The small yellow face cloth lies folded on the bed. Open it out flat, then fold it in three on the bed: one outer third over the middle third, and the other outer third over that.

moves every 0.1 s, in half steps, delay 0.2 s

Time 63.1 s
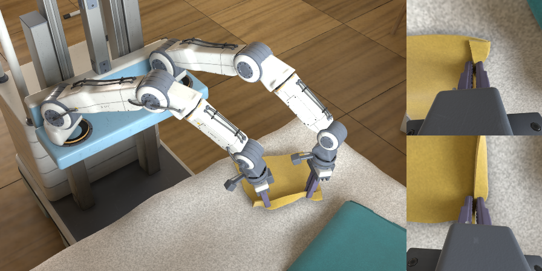C543 R534824526524596510525504403005e459724540 L565825534483599500524504403004e524727573

R518490424 L520488424
R516492430 L518492430
R510496451 L512494453
hold
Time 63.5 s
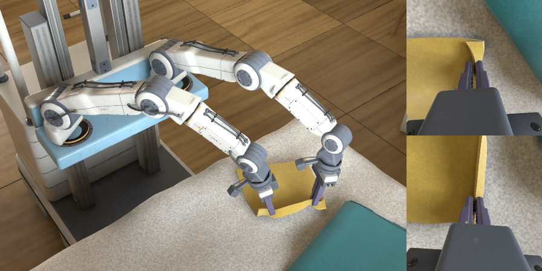C543 R537822514525597507525500403005e459729535 L568822522485599497524500403004e524736568

R501500492
hold
hold
hold
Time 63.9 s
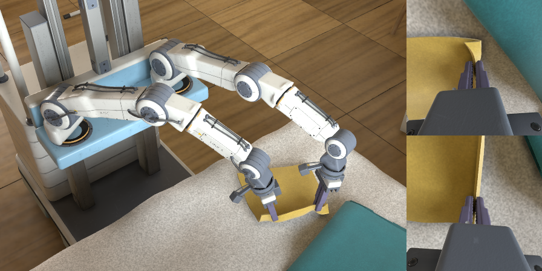C543 R538821511525597506525500403005e460731534 L569822519485599496524500403004e524740567

hold
R502484496496500500500 L502482496496500498500
R501466494492500499500 L503466494492500499500
R499452508486500497500 L501450508486500497500
R492446529482500496500 L494446529482500496500
R486454553475500494500 L486452553475500494500
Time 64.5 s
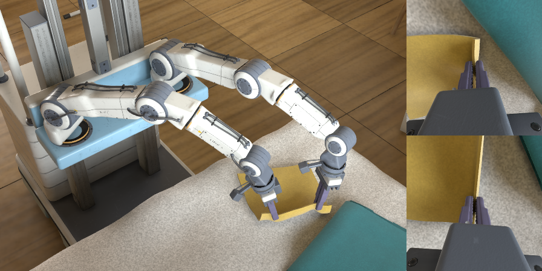C543 R538817511526597503525496403005e459727535 L569818519485599493524497403004e524735568

R482468570473500494500 L482466572473500492500
R480492576473500494500 L481492580475500494500
R480516572477500494500 L480518576479500494500
R483536560484500495500 L485538561486500495500
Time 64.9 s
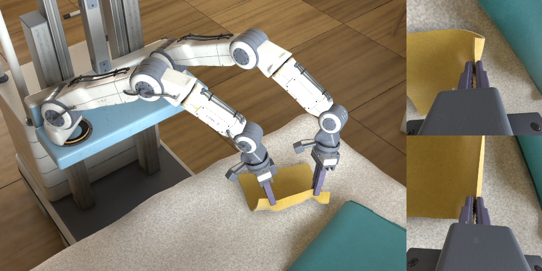C543 R535812521529595489524482405005e456714545 L567811529489597479524482405004e521714579

R488546543 L488546545490500497500
R492548527 L494546527
R495546514 L495546516
R497536508 L499536508
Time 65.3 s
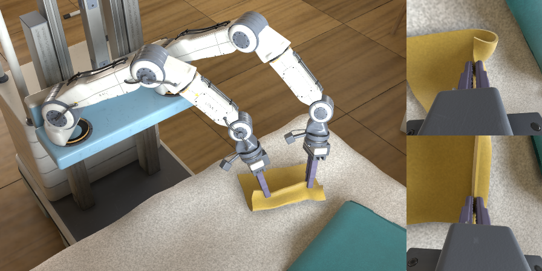C543 R533818529531593482524474406004e456713551 L564818537491595471523474406004e521710584

hold
hold
hold
R498502500 L500500502
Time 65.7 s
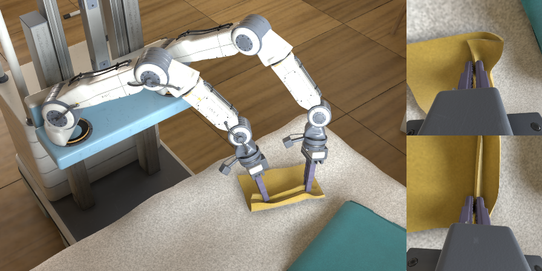C543 R533823530532593483524474406005e458715551 L564823539491595471524474406004e523713584

R497506508 L497506508
R495512514 L495512516
R497518510 L497516510
R500518498 L502518498
R504514482 L506514481
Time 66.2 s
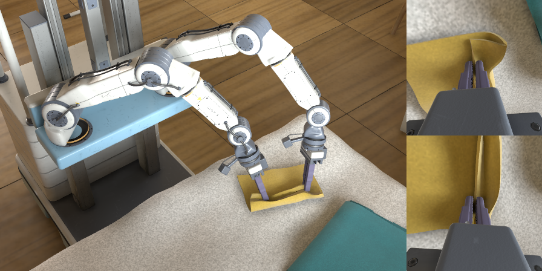C543 R532824532531593482524474406005e458716552 L564824540491595471524474406004e523713585

R506508471 L508508473
R504506474 L506506475
hold
hold
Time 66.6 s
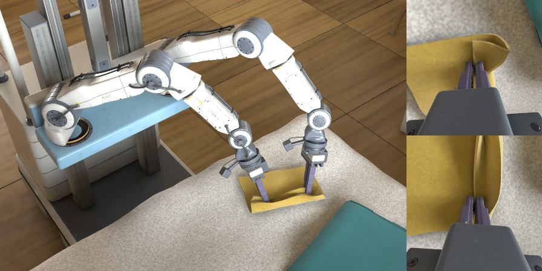C543 R533825529532593483524474406004e459717550 L565825537491595471523474406004e524715583

hold
hold
R498496500498500500507 L500496502500500500507
R496486504498500502524 L499486506500500500524
R493478517 L496478518
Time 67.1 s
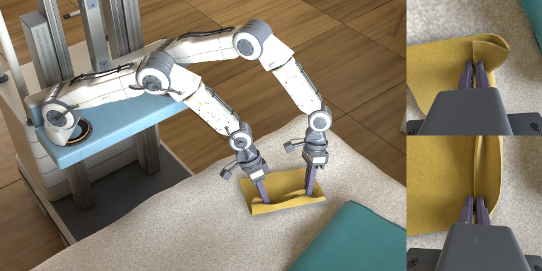C543 R534825528532593482524474406007e459718550 L565825536491595471523474406006e524715582

R493476533500500500506 L491474531500500500506
R490466547502500500500 L488468545502500500500
R487460557506502499519 L485460556504500502519
R483448564514502505500 L483450564514500505500
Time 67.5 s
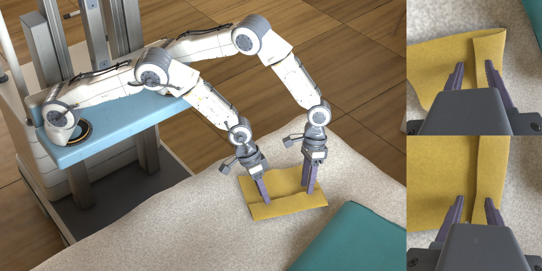C543 R532821532531593482524474406034e457714553 L564821540491595471523474406034e522711585

R482444566525500506517 L484444566525500506517
R481462564531500507500 L483462562533500507500
R483488560533498507500 L483488558533500507500
R487504541 L487504539525500506500
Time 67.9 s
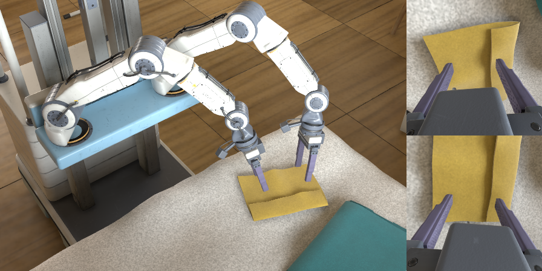C543 R529813543529595492524485404070e453707556 L561813551489598482524485404070e519704589

R494506523512500503500
L497502508
hold
hold
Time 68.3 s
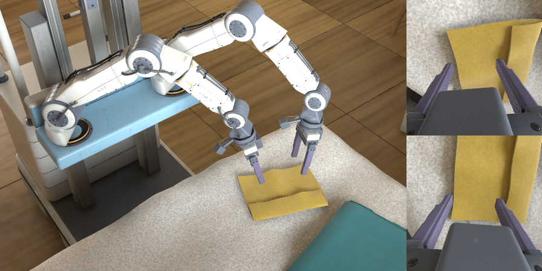C543 R528814548526596502524495403070e453707555 L559814556486599492524496403070e518704588

hold
R504502478500500500493 L504502478500500500493
R510502453500500500481 L508504453500500500481
R515506422 L515506420
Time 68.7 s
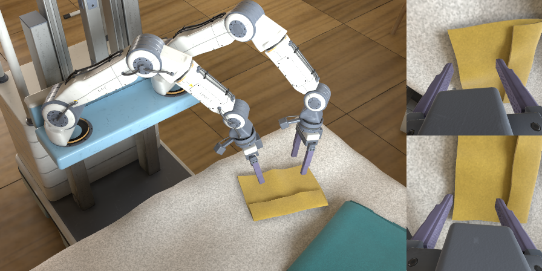C543 R528814548526596502524495403063e453707555 L559814556486599492524496403063e518704588

R522508406502500500492 L518508404500500500492
R520520404 L518520402
R519534414 L515534416
R511546445 L509548445500500500500
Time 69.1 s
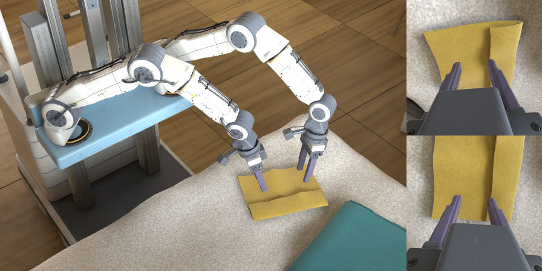C543 R531815534526596503524496403043e455713547 L562815541486599493524496403043e520712580

R506552471 L506552471
R501548492 L501550490
R500542498 L502542498
R500528500 L500528500
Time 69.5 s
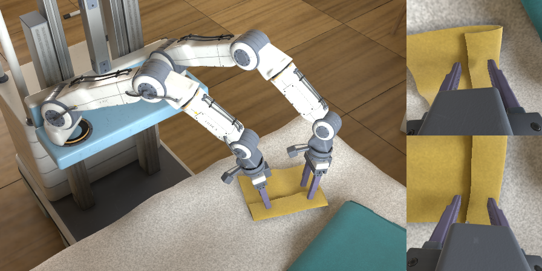C543 R532823527526597503524496403043e458720543 L563823535486599493524497403043e522721575

hold
hold
hold
R498508500
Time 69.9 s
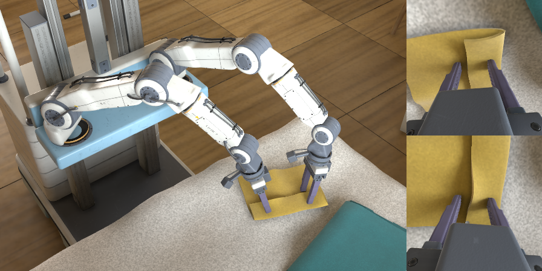C543 R532826527527596502524496403043e459721542 L564826534486599492524496403043e523722575

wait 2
R498508500502500502500 L500506500502500502500
R500508500504500502500 L500506500504500502500
R500508496 L502506496506500501500
R501506490504500502486 L501506490504500502486
R503506484 L503506484
R504508480502500502490 L502506482502500502490
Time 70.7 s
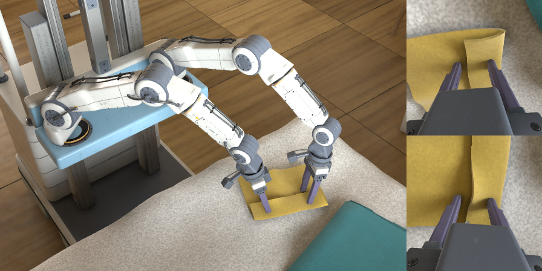C543 R533826526526596504524497403043e459722542 L564826534486599494524498403043e523724574

R502508482502500502490 L502506482502500500490
R503508484500500502490 L503506484500500500490
R501508488500500502490 L501506490500500500490
R499508494500500502490 L501506494500500500490
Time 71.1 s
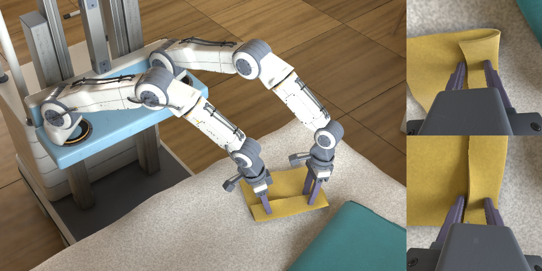C543 R534825523526596505524498403021e459724540 L565826531486599495524498403021e523726573

R498508496500500500490 L500506496500500500490
R496508500502500500492 L500508498500500502493
R496508500500500502493 L498508500500500502493
R496508500502500502494 L500508500502500500495
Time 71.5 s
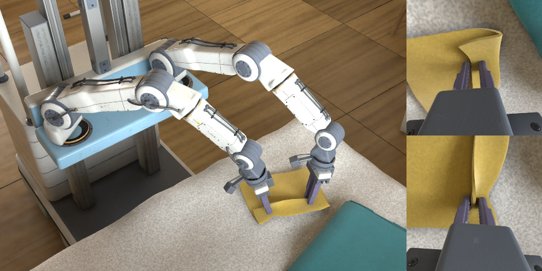C543 R534825522526596504524498403015e459724540 L565825530486599495524498403014e523726572

R496508500500500502494 L498508500502500500495
R494510501500500502495
hold
hold
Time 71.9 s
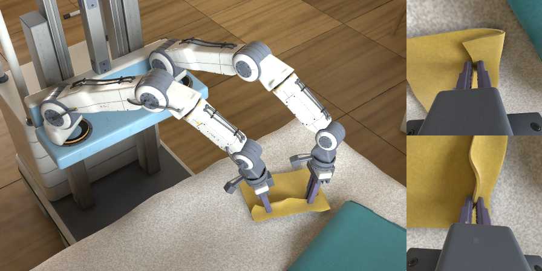C543 R534825522527596504524498403004e459724539 L565825530485599494524498403008e523727572

hold
R494510503502500502490
hold
hold
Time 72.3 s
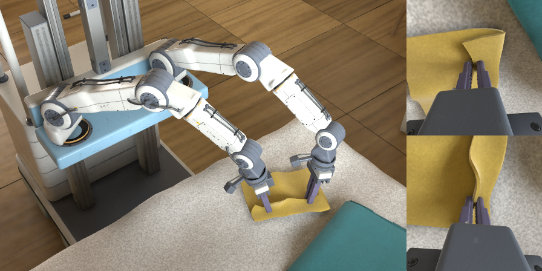C543 R534825522527596504524497403004e459724540 L565825530485599494524498403008e523727572

hold
hold
R492502503502500504500 L498500502
R492490505 L498490504
R491480513498500502500 L497480512498500498500
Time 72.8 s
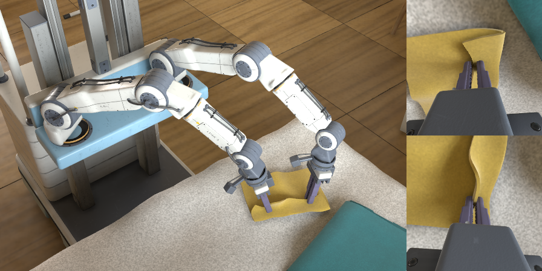C543 R534825522527596504524498403004e459724540 L565825530485599494524498403007e523726572

R492472523490500499500 L494476523492500497500
R491474535482500496500 L489476535482500496500
R490480545475500494500 L488482547475500494500
R486492551473500494500 L486492553473498494500
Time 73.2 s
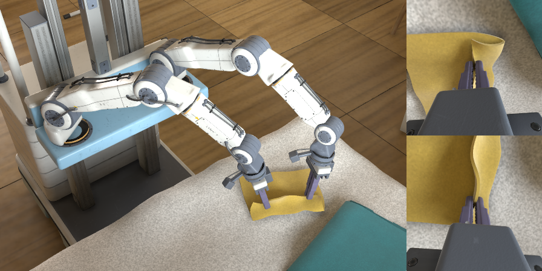C543 R533821525527596500524494403004e458719543 L564821533486599490524494403003e522720575

R487502555475500494500 L486502553475498494500
R488512549481500494500 L488512547482500496500
R491518541488500495500 L491518539488500497500
R494514525 L496516524
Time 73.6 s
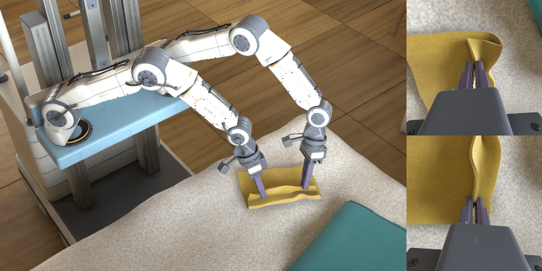C543 R531821533530595487524479405004e457713552 L562821541490597476524479405003e521710584

R497508512496500500500 L497510512
R500504504498500500500
hold
hold
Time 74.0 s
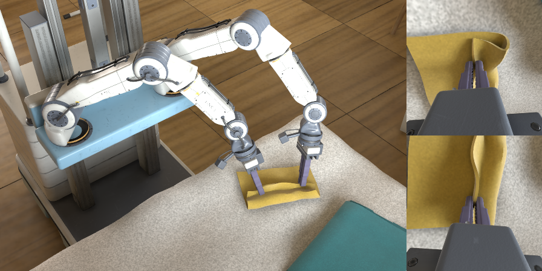C543 R530823537531594484523476406003e457713555 L561823544490596473524476406003e522710586

hold
L500500500
R500496498 L500498500
R501480492504500502500 L501482494504500500500
R503462484510500503500 L503462486510500501500
R506442471516500503500 L506442473514500503500
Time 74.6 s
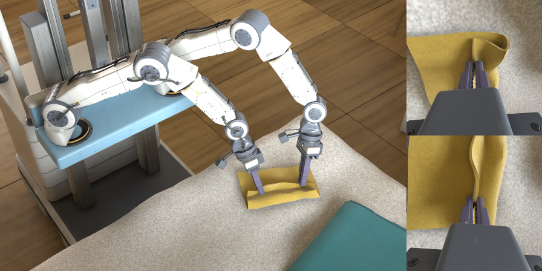C543 R530822536530594484523476406003e457713554 L561822544490596474524477406003e522709586

R509434463518500504500 L511432461518500504500
R512428451518500504500 L514428449518500504500
R515430443520500504500 L515430441520500504500
R516440434518500504500 L516440434518500504500
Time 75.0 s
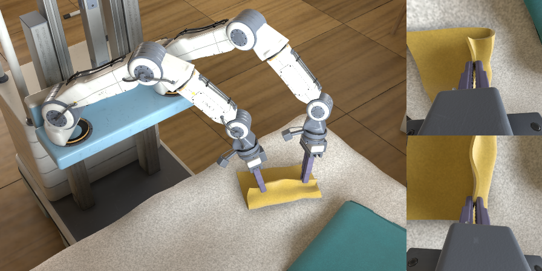C543 R531812531528596493524486404003e454710549 L563812539488598483524486404003e519709582

R518452428518498504500 L518452428516500505500
R518466430514498503500 L518466430514500505500
R517474436512500503500 L515476437512500503500
R510484457 L508486457
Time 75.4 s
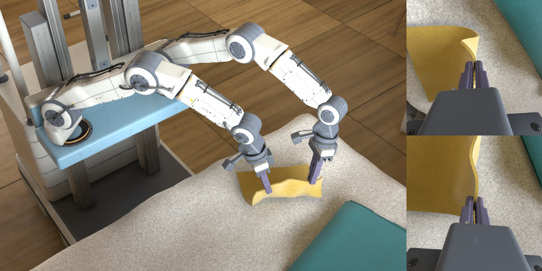C543 R534803519526597503524496403003e454713541 L566803527485599493524496403003e520717574

L504492478
R501498492502500500500 L501496492
hold
hold
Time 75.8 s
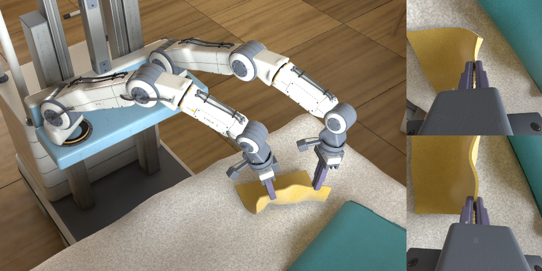C543 R536801514525597506524499403003e455717537 L567801522485599496524500403003e521725570

hold
hold
L500500500
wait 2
R498514498494500499500 L498514498494500499500
R494530495486500497500 L494530497486500497500
R489540507475500494500 L489538511477500494500
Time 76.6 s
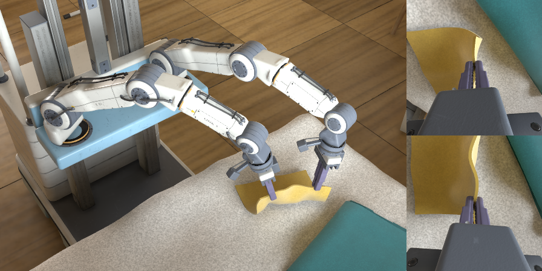C543 R536802514525597506524499403003e455717537 L567802521485599495524499403003e521724570

R484536525469500493500 L483538534469500493500
R480534548467500493500 L479534554467500491500
R479534556469500493500 L477534564469500493500
R481540558475500494500 L479538562477500494500
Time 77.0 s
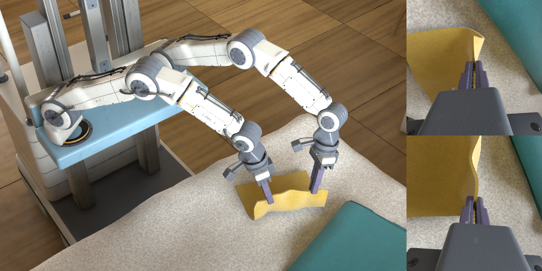C543 R533808517529595491524484404003e454712543 L564808525488597480524483404003e519713577

R482542554479500494500 L481542556482500496500
R486544545 L486546543488500497500
R489544533492500497500 L489546533492500497500
R492544523 L492544523
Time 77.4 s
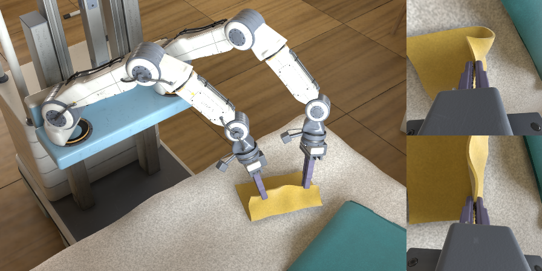C543 R530815526532592479523471407003e454709551 L561815535492594468523471407003e519707584

R495542516 L494542519
R497532512 L497532512
hold
hold
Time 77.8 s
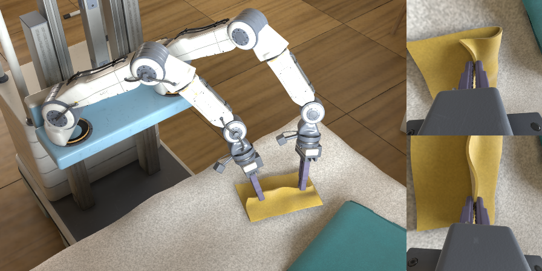C543 R529822529532592477523469408003e456712552 L560822538492594467523469408003e521709585

hold
R500498498
R503482490502500502500 L501484492502500502500
R506464479504500502500 L504466482506500501500
R509450465510500503500 L509450465510500503500
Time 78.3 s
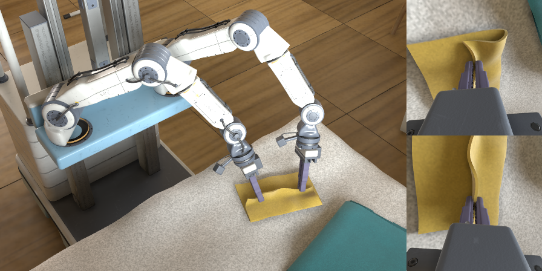C543 R529823529532592478523469408003e456713552 L560822538492594467523469408003e521709585

R510444455514500505500 L512444453516500505500
R515446443521500506500 L515446443521500506500
R519452436525500506500 L517454436525500506500
R519470436522500504500 L519470436522498504500
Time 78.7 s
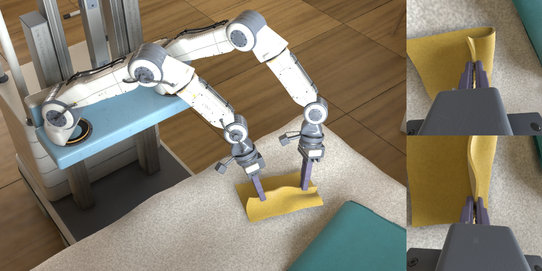C543 R530815523530594483523475406003e454711547 L562815532490596473523476406003e519710581

R517490444516498503500 L517488442516498503500
R508510475500500500500 L508508473500500500500
R497524510486500495500 L495524510484500495500
R487530541477500494500 L488530543475500494500
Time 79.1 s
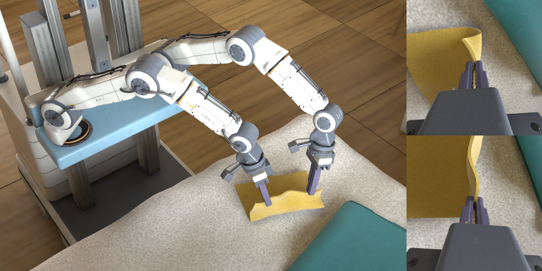C543 R534810513528596494524487404003e455715540 L565810522488598484524487404003e520718574

R484532554475500494500 L485532556475500492500
R486536551480500496500 L486536551481500494500
R490538545486500495500 L489538541486500495500
R491538535492500497500 L493540531
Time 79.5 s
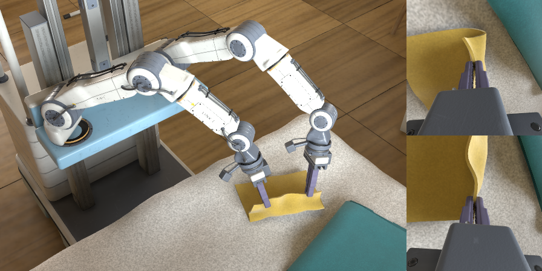C543 R532815519530594483523475406003e455712547 L563815528491596472523475406003e519711580

R492536527494500499500 L494536523494500499500
R495526516 L497526514
hold
hold
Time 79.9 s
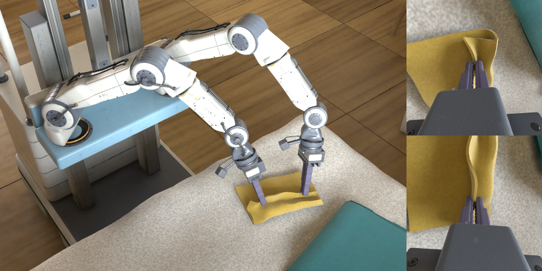C543 R530821525532592478523470408003e457714550 L561821533492594467523469408003e521711583

hold
hold
R501480492504500502500 L499480494506500501500
R503460484510500503500 L501460490510500503500
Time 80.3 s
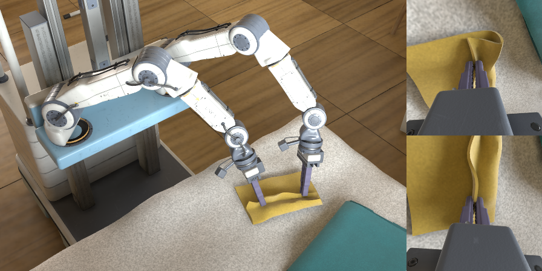C543 R530822525532592477523469408003e457714551 L561822534492594467523469408003e521711583

R508438473518500504500 L504438480518500504500
R509428469522500504500 L510428473523500506500
R515424465529500506500 L515424463529500508500
R519424460533498507500 L518426456533500507500
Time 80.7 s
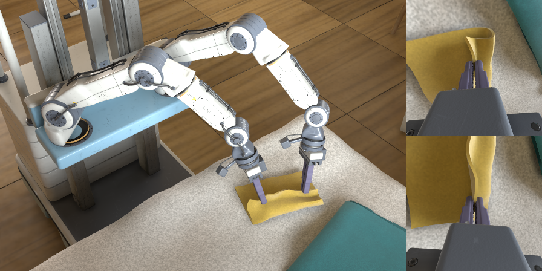C543 R531814522530594484523477405003e454711547 L562814531490596474523477406003e519710581

R521436458533498507500 L520438452533500507500
R519450460531498505500 L520452456529500508500
R514470473520500504500 L513472469520500504500
hold
